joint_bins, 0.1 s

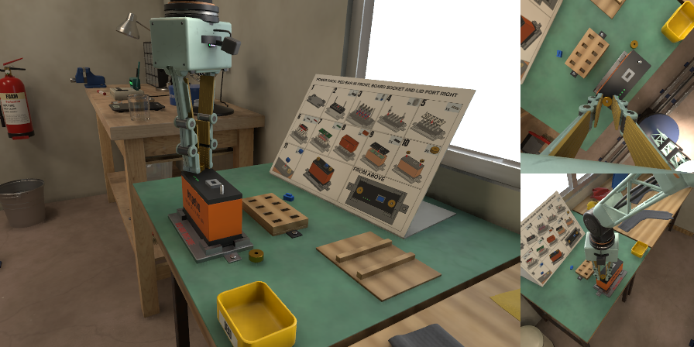R joints 9 43 99 0 38 -130, 819 -130 129, 0 0 -100, -86 -51 0, 24. Torso joints 155. Camera 620 -736 325, 46 82 -34, 88 -48 2

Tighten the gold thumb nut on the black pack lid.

128 128 128 128 128 138 14 128
